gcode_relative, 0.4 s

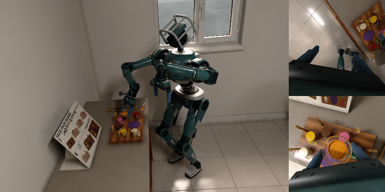R 556 -45 122, 47 -5 -88, -11 -99 0, 85. L 470 299 351, 0 0 -100, 0 -100 0, 110. Base. Camera 1215 1235 1017, -48 -74 -47, -81 59 -9

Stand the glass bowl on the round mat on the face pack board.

T1 G91 G1 X-19.0 Y45.4 Z-36.3 A-0.1 B0.1 C-0.6 S75.6
